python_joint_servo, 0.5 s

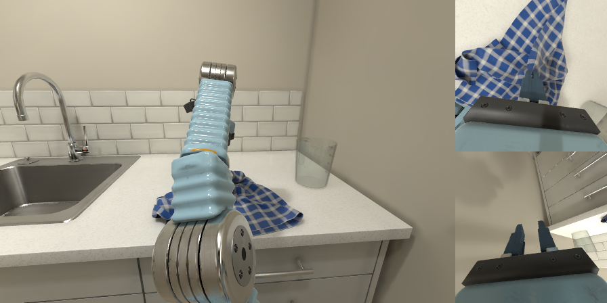R joints -37 10 35 83 -23 69 16, 306 139 990, 37 53 -76, -82 58 0, 30. L joints 33 -21 -30 52 -31 104 -139, -17 608 1020, -7 38 -92, 83 54 16, 2. Torso joints 254. Camera -21 94 1204, 9 95 -29, 100 -9 0
right.servo_j([-0.638, 0.174, 0.617, 1.448, -0.405, 1.205, 0.281])
right.gripper.move(0.030)
left.servo_j([0.576, -0.365, -0.524, 0.912, -0.550, 1.808, -2.421])
left.gripper.move(0.002)
torso.move(0.254)

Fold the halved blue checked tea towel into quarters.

right.servo_j([-0.637, 0.173, 0.617, 1.449, -0.404, 1.204, 0.280])
left.servo_j([0.619, -0.375, -0.449, 0.921, -0.557, 1.812, -2.321])
left.gripper.move(0.000)
